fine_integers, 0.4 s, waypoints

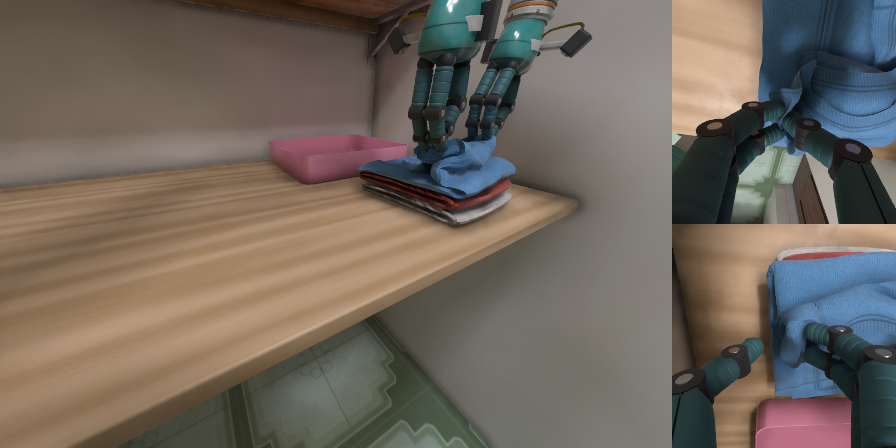R 633 -248 912, -5 11 -99, -65 75 11, 33, tips 0 -26 145, 12 25 147, -12 24 147. L 528 -125 911, 7 -8 -99, 67 -73 10, 0, tips 0 7 147, 12 -7 148, -12 -6 147. Base. Head 2 28. Camera 189 3 956, 88 3 -47, 3 -100 0
63321,-24768,91167,10922,-29331,-1831,3348,0,-2599,14531,1152,2471,14655,-1151,2447,14672,52767,-12497,91107,28364,11041,609,0,0,714,14704,1152,-686,14797,-1151,-591,14725,0,0,0,344,4886

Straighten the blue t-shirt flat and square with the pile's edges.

63413,-24721,93794,10924,-29350,-1552,3334,0,-2572,14526,1151,2577,14682,-1151,2451,14666,52753,-12511,91121,27408,10670,1178,0,0,-1460,13471,1151,1044,13911,-1151,911,13953,1,5,-3,330,4888
